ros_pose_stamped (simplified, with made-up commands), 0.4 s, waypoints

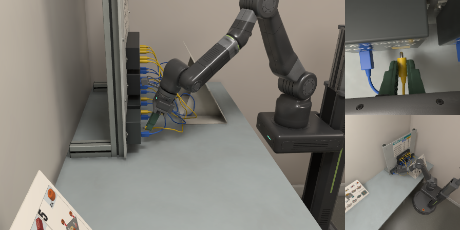R 686 193 76, 43 0 -90, 0 -100 0, 12. Base. Camera 714 1318 613, -9 -91 -40, -100 9 2
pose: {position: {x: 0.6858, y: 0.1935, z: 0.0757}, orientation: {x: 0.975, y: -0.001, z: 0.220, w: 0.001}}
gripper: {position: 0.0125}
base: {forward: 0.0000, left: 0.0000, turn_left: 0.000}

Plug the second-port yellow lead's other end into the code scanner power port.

pose: {position: {x: 0.6932, y: 0.1939, z: 0.0758}, orientation: {x: 0.975, y: -0.002, z: 0.223, w: -0.001}}
gripper: {position: 0.0005}
base: {forward: 0.0003, left: 0.0001, turn_left: 0.000}
